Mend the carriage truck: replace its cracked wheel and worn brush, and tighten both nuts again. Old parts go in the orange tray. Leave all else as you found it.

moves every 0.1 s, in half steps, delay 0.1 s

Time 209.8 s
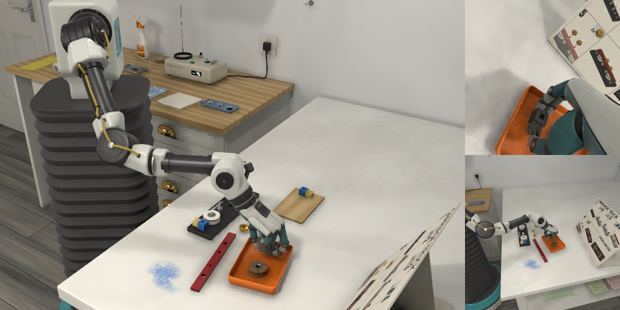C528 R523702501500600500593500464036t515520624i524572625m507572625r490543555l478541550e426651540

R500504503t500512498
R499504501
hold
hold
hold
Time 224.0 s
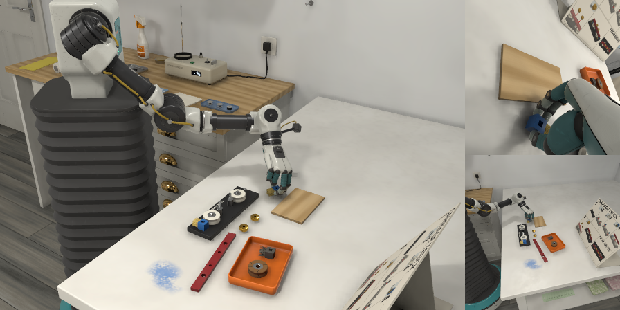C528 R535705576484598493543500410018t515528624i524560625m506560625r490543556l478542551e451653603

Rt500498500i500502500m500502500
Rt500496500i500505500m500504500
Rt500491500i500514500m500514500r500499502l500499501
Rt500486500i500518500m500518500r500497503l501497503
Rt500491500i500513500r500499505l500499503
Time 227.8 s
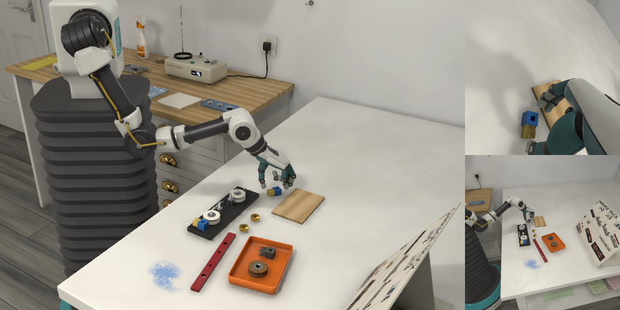C528 R533700575500600497599500516052t515513624i524580625m507580626r490541566l479539560e432666581

R497494500504460501500
R496494499504462501500
R497496500504474501500
hold
hold
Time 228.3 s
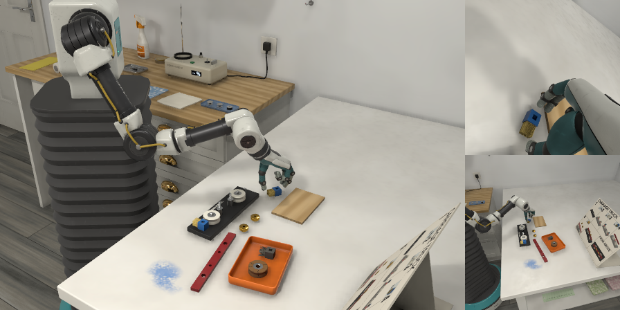C528 R533700574500600500590500543052t515513624i524580625m507580626r490541566l479539560e434664574

hold
R497502503
R497510503499504499500
R497516503
R499516501500504500500
R499514501500504500500
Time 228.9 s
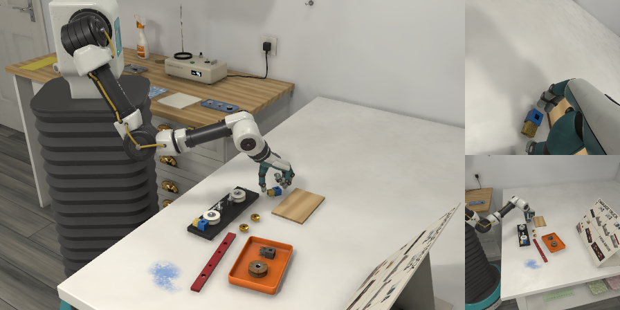C528 R532702575500600500591500542052t515513624i524580625m507580626r490541566l479539560e434664575

R499512501500504500500
hold
R499500501500502500500
hold
hold
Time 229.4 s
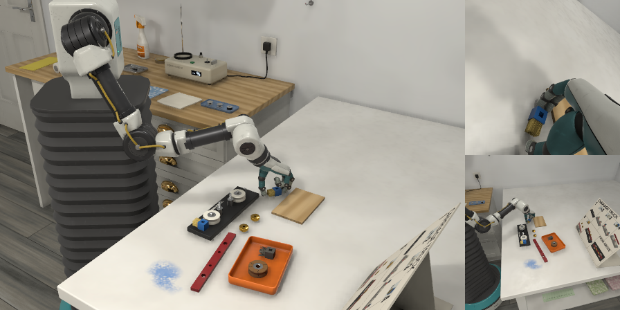C528 R532705575500600500592500539052t515513624i524580625m507580626r490541566l479539560e433664576

hold
Rt500505500i500495500m500494500
hold
Rt500505500i500495500m500494500
Rt500504500i500495500m500494500
Rt500504500i500495500m500494500
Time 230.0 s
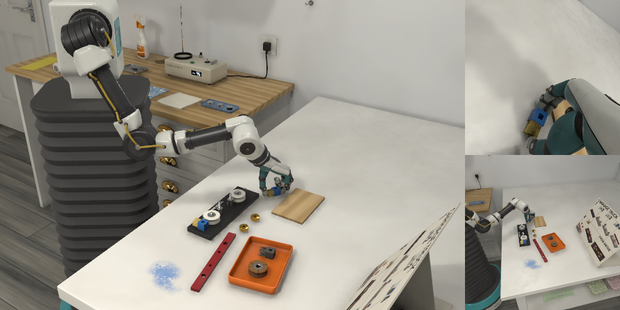C528 R533705575500600500592500539040t515518624i524574626m507573626r490541566l479539560e433664576

Rt500499500i500494500m500499500
Rt500504500i500499500m500498499
Rt501510498i499498499m500496498r500500498l500500498
Rt501516497i499496499m499494498r500500497
Ri499494499r500500497l501500497
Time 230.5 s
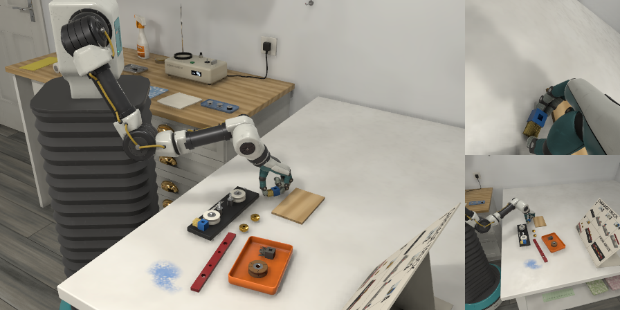C528 R533705575500600500592500539037t515520624i524572626m506572625r490541564l479539558e433664576

Ri499492499m500492498r500500497
Rr500500497l501501497
R497490503r500500497
R497484503
R499480501r500501497l500500498
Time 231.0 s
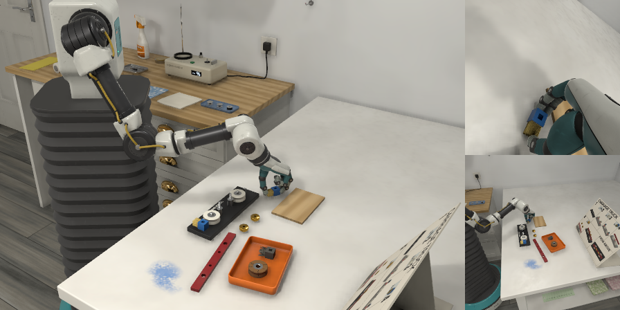C528 R532704575500600500592500539037t515520624i523572626m507571626r490541560l479540554e433664576

R499478501
R499478501
R497476503500502500500r500501498l500501498
R493474501500510500500
R484470502500520500500
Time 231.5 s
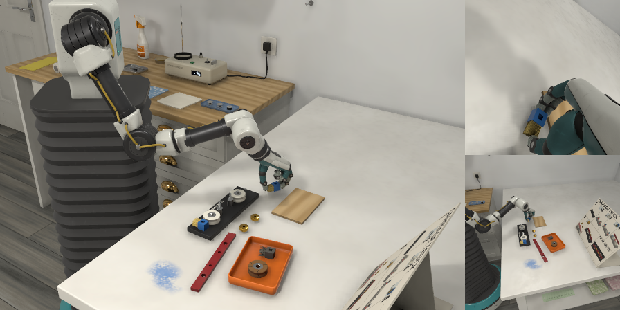C528 R532699575500600500593500537037t515520624i523572626m507571626r490542556l479541551e433664575

R479470502500526500500
R479470502500528500500
R475478500500530500500
R470490499500534500500
R465496499499536501500
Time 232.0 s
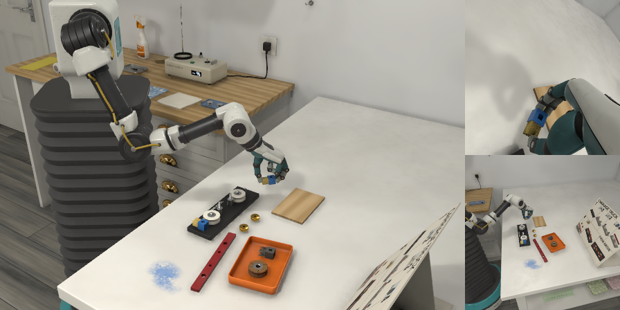C528 R527694574500600501599500514037t515520624i523572626m507571626r490542556l479541551e427668579

R465496499499536501500
R466494497500536500500
R465496499500536500500
R466496500500536500500
R465496502499536501500
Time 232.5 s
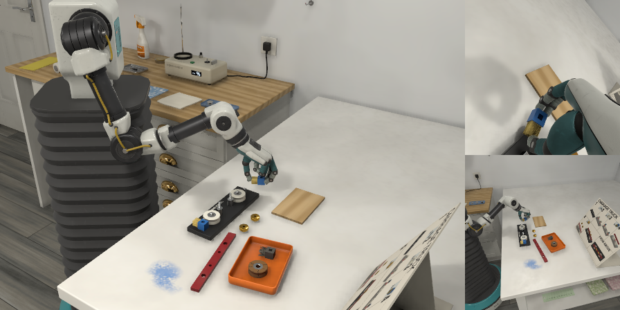C528 R519694573500600501599500483037t515520624i523572626m507571626r490542556l479541551e420671586

R466496500499536501500
R465496499499536501500
R466496500500536500500
R466498500500536500500
R472504500499528501500
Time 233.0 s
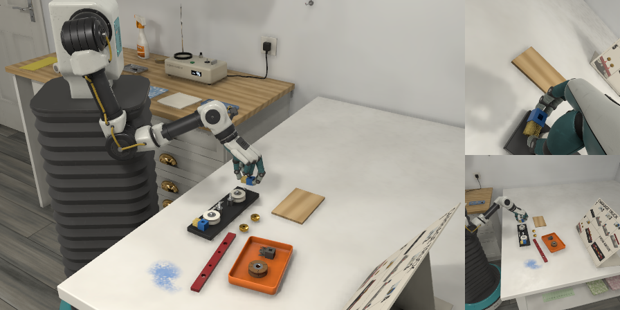C528 R511693573500600501589500455037t515520624i523572626m507571626r490542556l479541551e414672594

R477508500499520501500
hold
R496500501
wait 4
R500500503
hold
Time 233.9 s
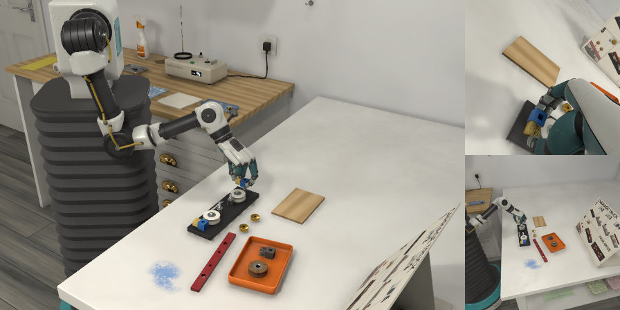C528 R508695573500600501585501447037t515520624i523572626m507571626r490542556l479541551e413672596

hold
hold
R501498499503500503500
R501498496507500507500
R501498493510498510500
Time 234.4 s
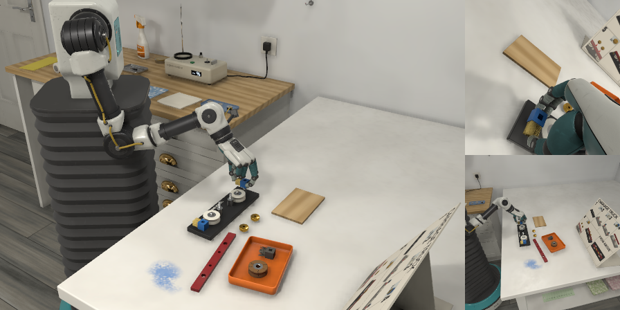C528 R508695573498600503585503447037t515520624i523572626m507571626r490542556l479541551e414672594

R500498494510498510500
R500498497
R500496500503500503500
hold
hold
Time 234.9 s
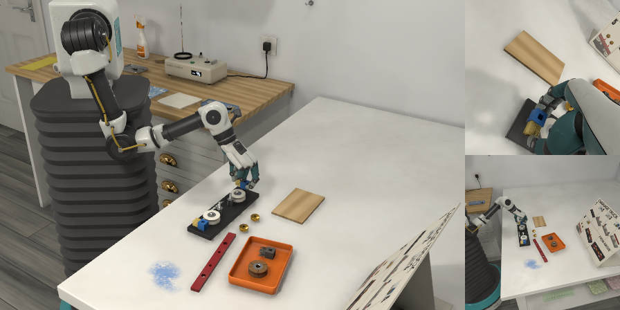C528 R508695572493599507585510448037t515520624i523572626m507571626r490542556l479541551e416672591

hold
R499498501
R497500503
R499502504
R500502503
R500502503
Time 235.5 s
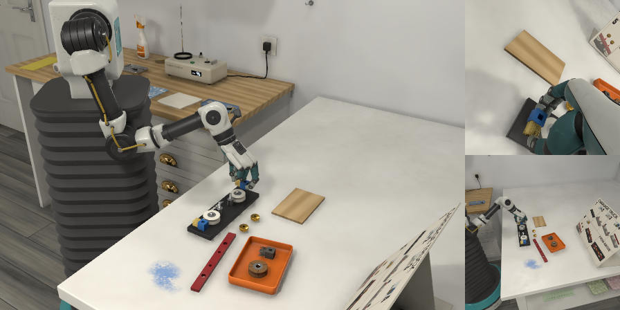C528 R508696572493599507585510448037t515520624i523572626m507571626r490542556l479541551e416672591

R499502501
hold
R499502501
hold
R499502501
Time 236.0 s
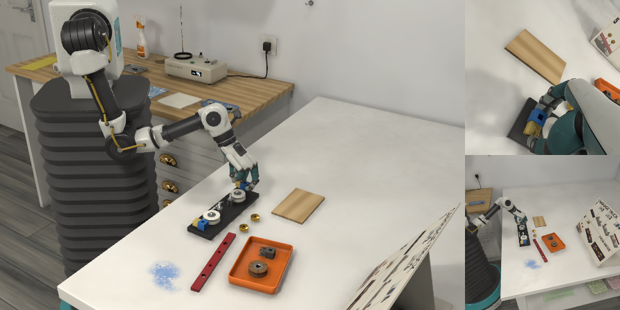C528 R508697572493599507585510448037t515520624i523572626m507571626r490542556l479541551e415672591

R499502501
hold
hold
R499500504
hold
